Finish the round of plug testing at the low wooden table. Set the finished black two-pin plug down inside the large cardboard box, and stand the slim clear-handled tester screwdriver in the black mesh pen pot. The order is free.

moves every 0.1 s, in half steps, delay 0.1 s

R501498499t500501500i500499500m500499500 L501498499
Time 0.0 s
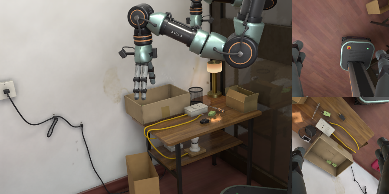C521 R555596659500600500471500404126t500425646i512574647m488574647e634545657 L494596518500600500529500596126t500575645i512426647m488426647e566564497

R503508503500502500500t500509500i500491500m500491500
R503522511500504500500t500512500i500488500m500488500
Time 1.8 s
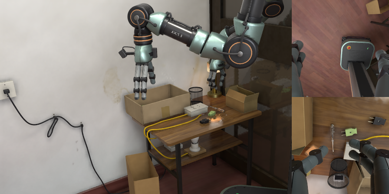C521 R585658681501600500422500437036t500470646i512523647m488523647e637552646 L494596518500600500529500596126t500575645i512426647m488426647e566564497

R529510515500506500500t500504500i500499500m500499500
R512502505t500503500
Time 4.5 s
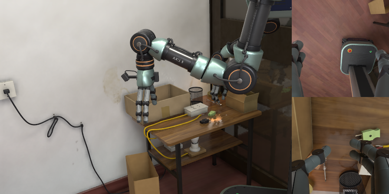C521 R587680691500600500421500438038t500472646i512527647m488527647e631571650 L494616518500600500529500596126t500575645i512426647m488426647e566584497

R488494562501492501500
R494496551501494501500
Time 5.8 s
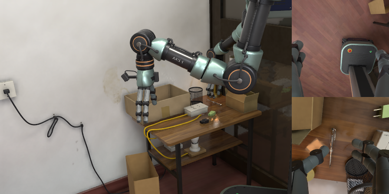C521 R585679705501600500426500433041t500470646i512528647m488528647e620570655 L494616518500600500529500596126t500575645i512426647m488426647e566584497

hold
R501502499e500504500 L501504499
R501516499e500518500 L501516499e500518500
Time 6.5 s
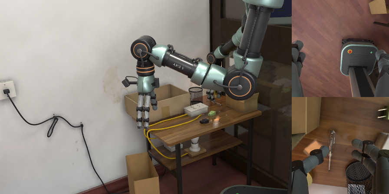C521 R585686705501600500426500433041t500470646i512528647m488528647e619576655 L494622518500600500529500596126t500575645i512426647m488426647e566591497

R501518499e504522501 L501518499e499522499
R501502499e500506500
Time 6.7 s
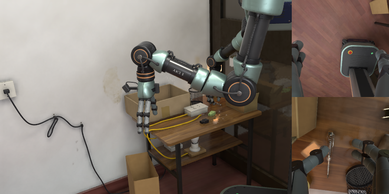C521 R585690705501600500426501433041t500470646i512528647m488528647e620581655 L494627518500600500529500596126t500575645i512426647m488426647e565596497

hold
hold
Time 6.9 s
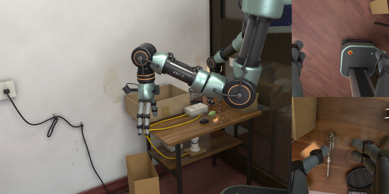C521 R585690705501600500426500433041t500470646i512528647m488528647e620581655 L494627518500600500529500596126t500575645i512426647m488426647e565596497

hold
R506500502t500502500i500498500m500498500
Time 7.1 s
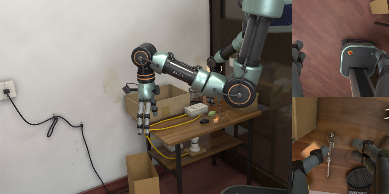C521 R585690705501600500426501433041t500470646i512528647m488528647e620581655 L494627518500600500529500596126t500575645i512426647m488426647e566596497

R510500506t500503499i500498499m500498499
R513502509t500507498i500494499m500494499
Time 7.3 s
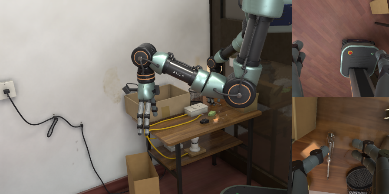C521 R586691706501600500426501433040t500471646i512528647m488528647e620581655 L494627518500600500529500596126t500575645i512426647m488426647e566596497

R513504509t500503499i500498499m500498499
R512510505t500506499i500495499m500495499
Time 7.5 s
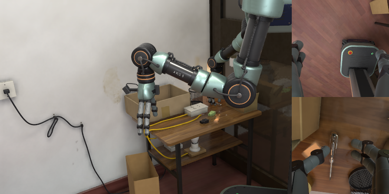C521 R587691707501600500426500433034t500475645i512525646m488525646e618580656 L494627518500600500529500596126t500575645i512426647m488426647e566596497

R506516500t500501500i500499500m500499500
R503516497t500504500i500496500m500496500
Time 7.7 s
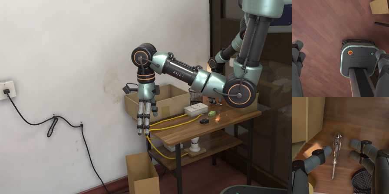C521 R588692707501600500426500433032t500476644i512524646m488524646e617580656 L494627518500600500529500596126t500575645i512426647m488426647e566596497

R500510497501500501500t500497501i500502501m500502501
R503506497
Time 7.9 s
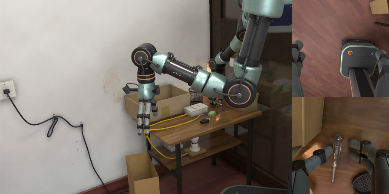C521 R588694707500600500426500433029t500477644i512523646m488523646e614580656 L494627518500600500529500596126t500575645i512426647m488426647e566596497

Rt500501501i500498501m500498501
Rt500510501i500490501m500490501
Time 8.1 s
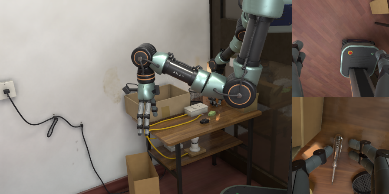C521 R588694707500600500426500433028t500477644i512522646m488522646e613580656 L494627518500600500529500596126t500575645i512426647m488426647e566596497

hold
Rt500508500i500492500m500493500
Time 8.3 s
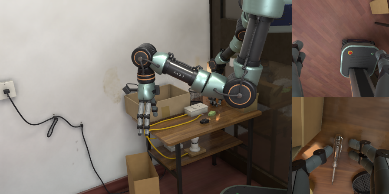C521 R588694708500600501426500433021t500481645i512519646m488519647e613580656 L494627518500600500529500596126t500575645i512426647m488426647e566596497

Rt500505498i500496499m500496499
Rt500510496i500493497m500493497
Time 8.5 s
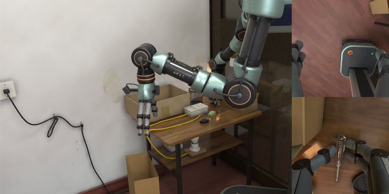C521 R588694708500600501426501433013t500485646i512515646m488514647e613580656 L494627518500600500529500596126t500575645i512426647m488426647e566596497

Rt500513495i500490497m500490497
R502502494m500491497 L501498499
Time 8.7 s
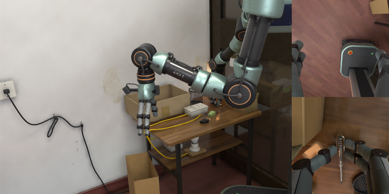C521 R588694708500600501426500433010t500486644i512513646m488513646e613580656 L494627518500600500529500596126t500575645i512426647m488426647e566596497

R500494494
R498480493499504501500i500492497
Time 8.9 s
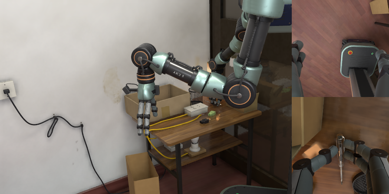C521 R588694708500600501426500433008t500487644i512513646m488512646e613580656 L494627518500600500529500596126t500575645i512426647m488426647e566596497

R492462491500508500500
R489450485500512500500
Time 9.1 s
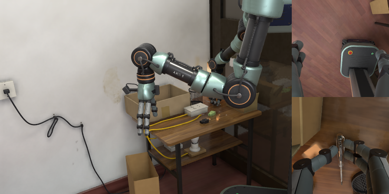C521 R588693707500600500425500434008t500487645i512513646m488512646e617581656 L494627518500600500529500596126t500575645i512426647m488426647e565596497

R486444480500514500500
R488452481499512501500
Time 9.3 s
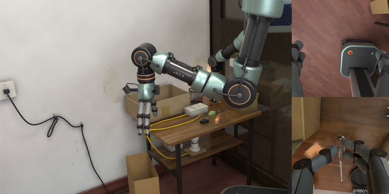C521 R586688706500600500422500437008t500487645i512513646m488512646e624580656 L494627518500600500529500596126t500575645i512426647m488426647e566596497

R491464486499510501500
R495480493
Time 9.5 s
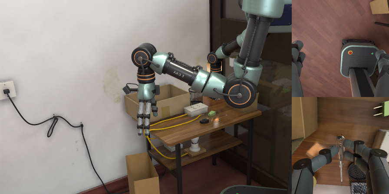C521 R585682704500600500419500441008t500487645i512513646m488512646e631577657 L494627518500600500529500596126t500575645i512426647m488426647e566596497

hold
hold
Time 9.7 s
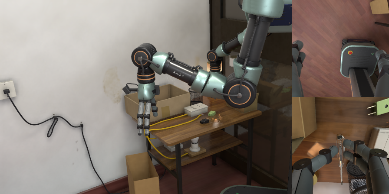C521 R584680703500600500418500443008t500487645i512513646m488512646e632577657 L494627518500600500529500596126t500575645i512426647m488426647e566596497

hold
R504490517504494498500t500508497i500493498m500494498
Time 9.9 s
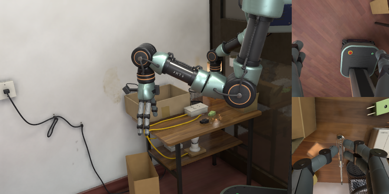C521 R584680703500600500418500443008t500487645i512513646m488512646e632577657 L494627518500600500529500596126t500575645i512426647m488426647e566596497

R505482534507488495500t500507497i500495498m500495498
R506472551512480492500t500506497
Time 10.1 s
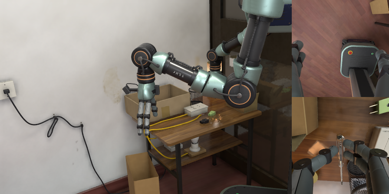C521 R585679707501600502421502439009t500487645i512513646m488512646e631576658 L494627518500600500529500596126t500575645i512426647m488426647e566596497

R506464559518472489500t500505498i500496498m500496499
R502460552523464486500
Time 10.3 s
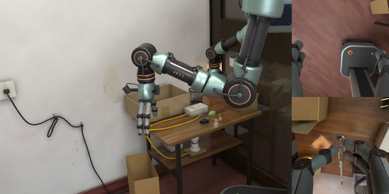C521 R585676712504600507425507434009t500487645i512513646m488513646e630576659 L494627518500600500529500596126t500575645i512426647m488426647e566596497

R498458541527460484500t500505499m500497499
R496460526529456483500t500504499i500497499
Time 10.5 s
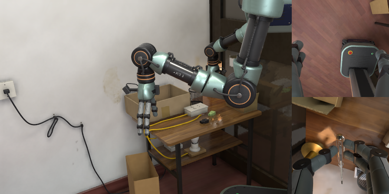C521 R585672717507598516435517426009t500487645i512513646m488513646e631574661 L494627518500600500529500596126t500575645i512426647m488426647e566596497

R494462513529454480500
R490466502527454479500
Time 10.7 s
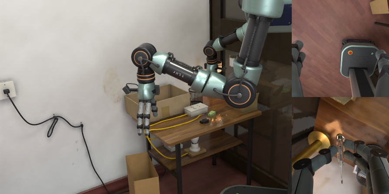C521 R585668720511596527450529418010t500486645i512513646m488513646e633573661 L494627518500600500529500596126t500575645i512426647m488426647e566596497

R486466495527454479500
R482468490527456479500
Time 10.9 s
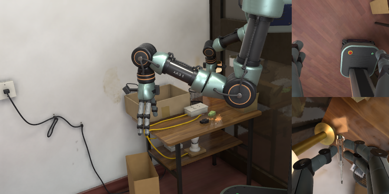C521 R584664720513590541471543414010t500486645i512513646m488513646e636574659 L494627518500600500529500596126t500575645i512426647m488426647e566596497

R479468487527454479500
R479468487527456479500
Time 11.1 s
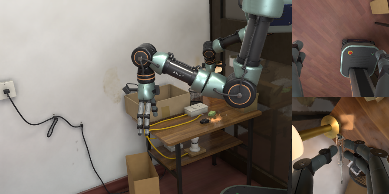C521 R581661720512585551489553416010t500486645i512513646m488513646e638576656 L494627518500600500529500596126t500575645i512426647m488426647e566596497

R477468487527454476500
R477470487527456476500
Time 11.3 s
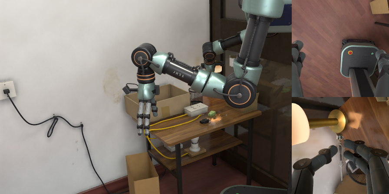C521 R579657719509578561508561421010t500486645i512513646m488513646e639578653 L494627518500600500529500596126t500575645i512426647m488426647e566596497

R477472487526456477500
R475472486527456476500
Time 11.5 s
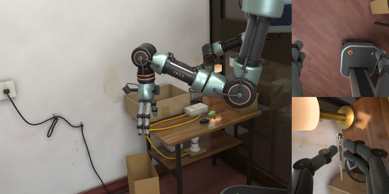C521 R577655718507573568522565427010t500486645i512513646m488513646e639578652 L494627518500600500529500596126t500575645i512426647m488426647e566596497

R477472487527456473500
R474474487527456473500
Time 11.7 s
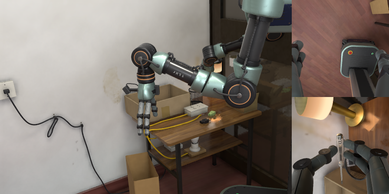C521 R574652717502566575539568438010t500486645i512513646m488513646e641580648 L494627518500600500529500596126t500575645i512426647m488426647e566596497

R474476487525456474500
R475478489527458473500
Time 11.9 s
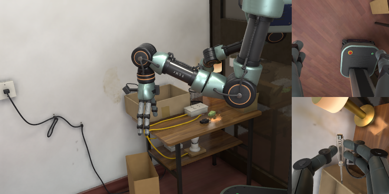C521 R571650716496559580555569452010t500486645i512513646m488513646e642582645 L494627518500600500529500596126t500575645i512426647m488426647e566596497

R477478490527458473500
R477480490528458471500
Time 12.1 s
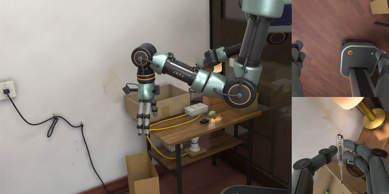C521 R568647716489552585568566468010t500486645i512513646m488513646e643583643 L494627518500600500529500596126t500575645i512426647m488426647e566596497

R480480490527460473500
R481482491528460471500
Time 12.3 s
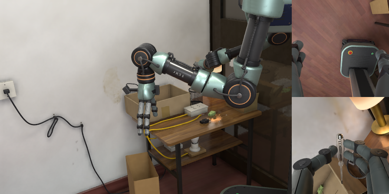C521 R566645715481546587578561485010t500486645i512513646m488513646e644583641 L494627518500600500529500596126t500575645i512426647m488426647e566596497

R480484493530460473500
R481488494531460471500
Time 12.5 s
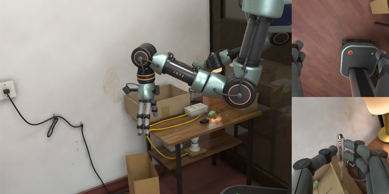C521 R563643714470537588586550508010t500486645i512513646m488513646e646583639 L494627518500600500529500596126t500575645i512426647m488426647e566596497

R484488497528460471500
R489492498529460470500
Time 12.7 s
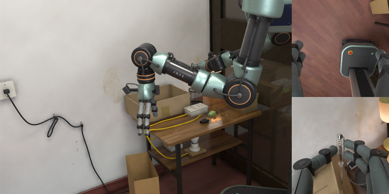C521 R561642714464533587588542521010t500486645i512513646m488513646e646583639 L494627518500600500529500596126t500575645i512426647m488426647e566596497

R490494499531462471500
R493498499532462473500
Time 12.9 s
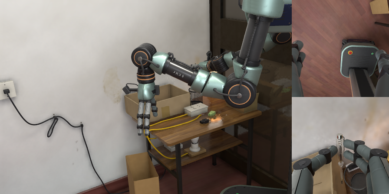C521 R559641714455529584588529538010t500486645i512513646m488513646e648582640 L494627518500600500529500596126t500575645i512426647m488426647e566596497

R494498500534464471500
R496500502530466473500
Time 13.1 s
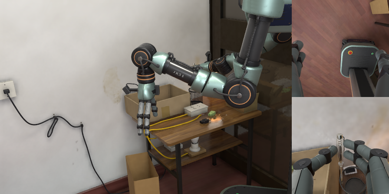C521 R558641714444523580583510555010t500486645i512513646m488513646e649581641 L494627518500600500529500596126t500575645i512426647m488426647e565596497

R497500503528468474500
R499500501522476482500
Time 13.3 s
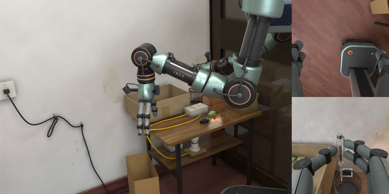C521 R557641714439522576578500563010t500486645i512513646m488513646e649580641 L494627518500600500529500596126t500575645i512426647m488426647e565596497

R500498500515482486500
hold
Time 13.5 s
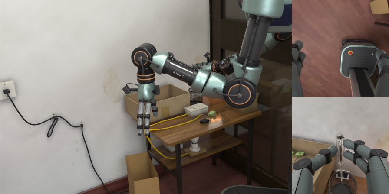C521 R557641714434520572572490568010t500486645i512513646m488513646e650579643 L494627518500600500529500596126t500575645i512426647m488426647e565596497

R501496499503498497500
hold
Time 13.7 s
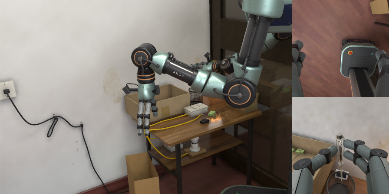C521 R557641714433521571570487570010t500486645i512513646m488513646e650579644 L494627518500600500529500596126t500575645i512426647m488426647e565596497

hold
R499512499
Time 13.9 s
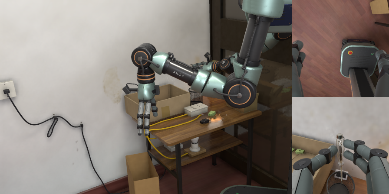C521 R557641714433521571570487570010t500486645i512513646m488513646e650579644 L494627518500600500529500596126t500575645i512426647m488426647e565596497

R499528499
R499546499
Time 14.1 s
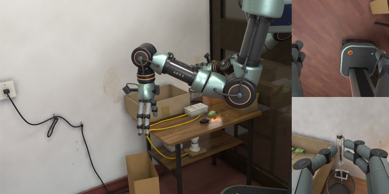C521 R557643714433521571570487570010t500486645i512513646m488513646e649579643 L494627518500600500529500596126t500575645i512426647m488426647e565596497

R500558500
R500568500
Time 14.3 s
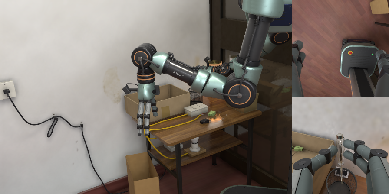C521 R556650715433520571570487570010t500486645i512513646m488513646e643584640 L494627518500600500529500596126t500575645i512426647m488426647e565596497

R500572500
R499564499
